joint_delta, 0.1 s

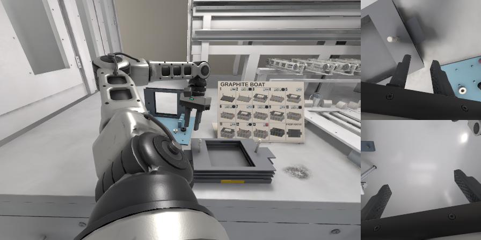R joints 95 19 68 110 78 107 49, 160 -554 1023, 0 0 -100, 0 100 0, 110. L joints 49 113 -55 92 113 -99 21, 217 563 972, -17 -19 -97, -61 79 -5, 35. Torso joints 358. Base. Head 77 28. Camera 61 89 1259, 20 86 -47, 97 -23 0

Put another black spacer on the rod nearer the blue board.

L519515473490431533249500 B500500500 E499500
